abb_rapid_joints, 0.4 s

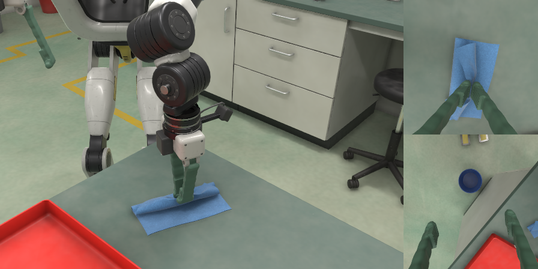R joints 145 17 -101 97 -84 23 168, 557 -122 1065, 0 0 -100, 0 100 0, 124. L joints 122 2 -124 33 -72 30 58, 742 218 860, -2 -1 -100, 92 39 -2, 2. Torso joints 412. Camera 1388 230 1408, -84 3 -54, 3 100 0
T_ROB_R: MoveAbsJ [145.3,17.2,-101.3,96.5,-83.7,23.0,168.2], vmax, fine, tool0;
T_ROB_R: g_MoveTo 124.0;
T_ROB_L: MoveAbsJ [121.9,2.4,-123.9,33.3,-71.6,29.6,57.9], vmax, fine, tool0;
T_ROB_L: g_MoveTo 1.7;
Set_torso [411.5];

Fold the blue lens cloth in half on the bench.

T_ROB_R: MoveAbsJ [145.3,17.4,-101.3,96.5,-83.7,23.0,168.1], vmax, fine, tool0;
T_ROB_L: MoveAbsJ [121.6,-0.7,-130.3,28.0,-69.6,35.6,57.5], vmax, fine, tool0;
T_ROB_L: g_MoveTo 45.0;
